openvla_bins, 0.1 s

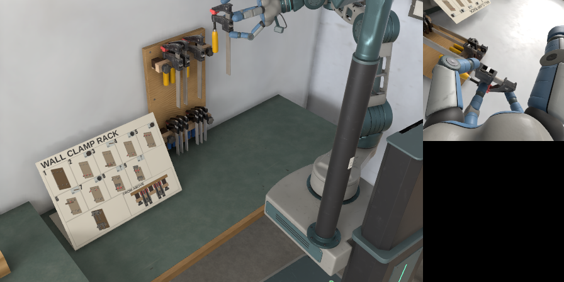R 59 -388 1383, -97 23 9, -25 -92 -30, 83, tips 0 -51 157, 123 0 139, 0 50 157, -34 0 164. Base. Camera 1119, 0 -79 -61

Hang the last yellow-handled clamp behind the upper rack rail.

118 121 132 129 125 126 108 128 128 128 128 128 128 128 128 128 128 128 128 128 128 128
